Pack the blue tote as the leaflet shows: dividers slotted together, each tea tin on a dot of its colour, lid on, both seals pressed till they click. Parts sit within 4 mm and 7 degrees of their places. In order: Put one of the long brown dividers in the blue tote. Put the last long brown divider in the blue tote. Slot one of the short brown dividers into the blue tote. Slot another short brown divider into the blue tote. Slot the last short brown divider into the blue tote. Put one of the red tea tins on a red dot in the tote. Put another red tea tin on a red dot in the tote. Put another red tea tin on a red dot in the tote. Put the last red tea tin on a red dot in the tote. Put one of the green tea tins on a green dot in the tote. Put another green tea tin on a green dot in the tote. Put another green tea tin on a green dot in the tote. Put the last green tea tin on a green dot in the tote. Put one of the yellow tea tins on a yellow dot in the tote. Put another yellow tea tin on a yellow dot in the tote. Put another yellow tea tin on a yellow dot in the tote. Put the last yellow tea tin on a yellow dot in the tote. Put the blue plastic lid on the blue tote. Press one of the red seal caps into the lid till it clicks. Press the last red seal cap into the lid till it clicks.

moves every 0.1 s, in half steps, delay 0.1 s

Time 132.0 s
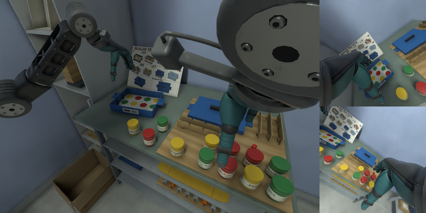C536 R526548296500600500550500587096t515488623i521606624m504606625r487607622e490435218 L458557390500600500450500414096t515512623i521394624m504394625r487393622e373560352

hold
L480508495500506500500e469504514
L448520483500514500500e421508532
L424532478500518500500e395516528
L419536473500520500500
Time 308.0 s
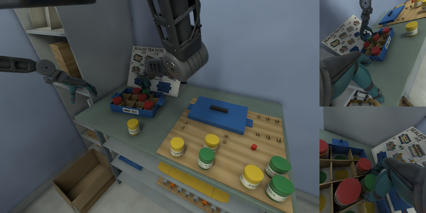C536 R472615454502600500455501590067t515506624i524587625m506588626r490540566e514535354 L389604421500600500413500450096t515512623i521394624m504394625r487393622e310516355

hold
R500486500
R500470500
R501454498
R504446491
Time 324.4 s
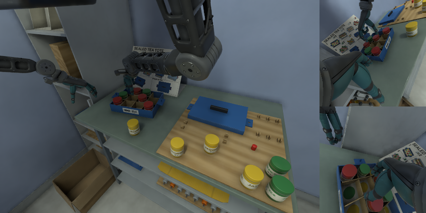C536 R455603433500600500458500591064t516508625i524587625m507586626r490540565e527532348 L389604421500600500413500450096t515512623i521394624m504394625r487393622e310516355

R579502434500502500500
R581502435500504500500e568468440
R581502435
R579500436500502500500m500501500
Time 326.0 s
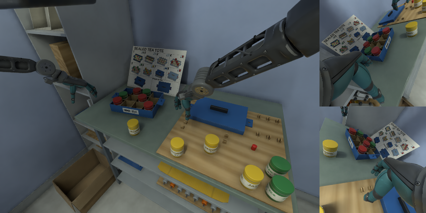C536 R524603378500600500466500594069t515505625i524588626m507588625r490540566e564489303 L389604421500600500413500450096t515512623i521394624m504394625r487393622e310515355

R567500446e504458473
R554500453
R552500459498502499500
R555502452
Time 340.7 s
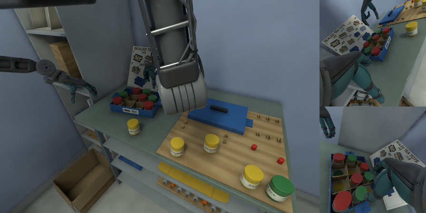C536 R481591433493600504452494588067t515506625i524588625m506587626r490540566e508542322 L389604421500600500413500450096t515512623i521394624m504394625r487393622e310516355

R488486496513492513500
R489482499518492513500e500498482
R489480499520492514500
R489476499522494515500e495498478
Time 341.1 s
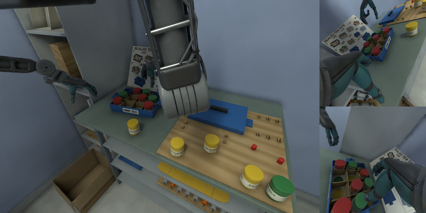C536 R478587433482597515448477582067t515506625i524588625m506587626r490540566e508541317 L389604421500600500413500450096t515512623i521394624m504394625r487393622e310515355

R497472501523496516500
R502468501526500515500
R506466501528502516500e499496470
R513464500530506515500
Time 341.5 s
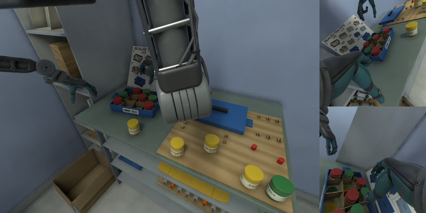C536 R477581434471590532450457575067t515506625i524588625m506587626r490540566e507540312 L389604421500600500413500450096t515512623i521394624m504394625r487393622e310515355

R523462503531510513500
R533462501530514512500e502494470
R540462500529518510500e504492469
R552462499527522509500e503490468
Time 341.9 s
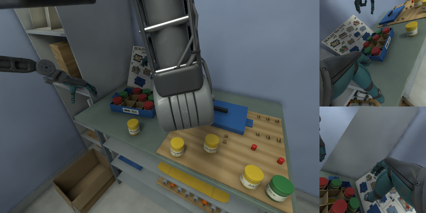C536 R482572435466578553461437567067t515506625i524588625m506587626r490540566e508539305 L389604421500600500413500450096t515512623i521394624m504394625r487393622e310516355

R559466498523526507500e498490468
R570472494521530504500e499490466
R577478489517534502500e500488464
R584484484513536502500e498486463
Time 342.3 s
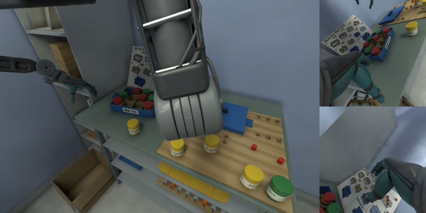C536 R496564435476566571476425562067t515506625i524588625m506587626r490540566e508537297 L389604421500600500413500450096t515512623i521394624m504394625r487393622e310516355

R588492479507538499500e497486465
R592502472502538496500e497484465
R594512464496538496500e497484465
R595522458489538495500e497482465
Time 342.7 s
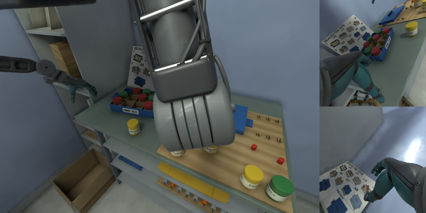C536 R517563429498563577493423563067t515506625i524588625m506587626r490540566e508533290 L389604421500600500413500450096t515512623i521394624m504394625r487393622e310515355

R592532450485536495500e499482466
R588538443478534496500
R581546435471530495500
R572548431469526496500e500480469
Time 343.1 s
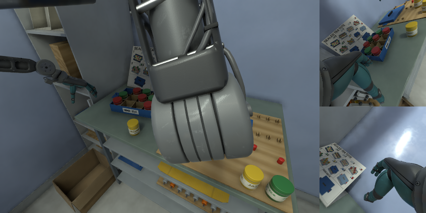C536 R537571418518573566508432573067t515506625i524588625m506587626r490540566e509529283 L389604421500600500413500450096t515512623i521394624m504394625r487393622e310516355

R564554425464520496500e496480471
R553554421462514497500e498480472
R542552420462508499500e500480473
R533548420462502501500e502480474
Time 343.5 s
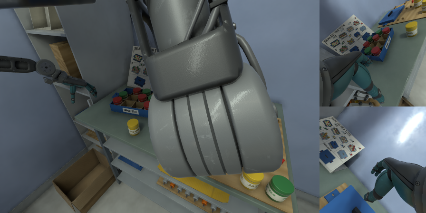C536 R550583400528587541517453587067t515506625i524588625m506587626r490540566e509524276 L389604421500600500413500450096t515512623i521394624m504394625r487393622e310516355

R521544421462498504500e503480477
R511538423466494505500e503480477
R504532428470490507500e502480479
R498524432471486508500e503480481
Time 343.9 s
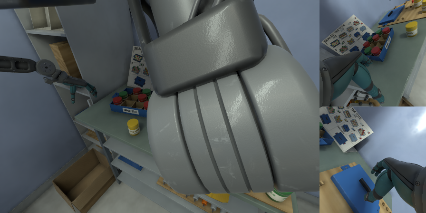C536 R554592383524595518516478596067t515506625i524588625m506587626r490540566e510520271 L389604421500600500413500450096t515512623i521394624m504394625r487393622e310516355

R493518438475482510500e503480481
R487514445479480512500e504482484
R485508450483480512500e503484486
R484502456488480512500e503484486
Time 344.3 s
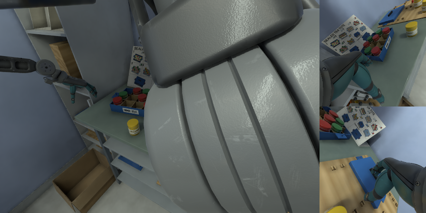C536 R552596369515599504503496600067t515506625i524588625m506587626r490540566e510516267 L389604421500600500413500450096t515512623i521394624m504394625r487393622e310516355

R483500462490480511500e504484487
R485496468493480510500e504484488
R485494472495482511500e503486490
R486492475497484510500e503488490
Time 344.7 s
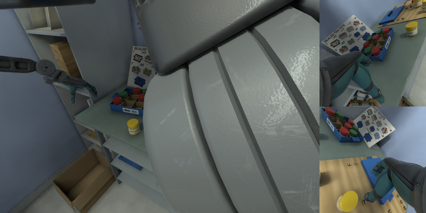C536 R548596361508600499488502599067t515506625i524588625m506587626r490540566e511512265 L389604421500600500413500450096t515512623i521394624m504394625r487393622e310515355

R486494479498486508500
R487492485501488507500e501492494
R492492489502490505500
R492494489500492504500
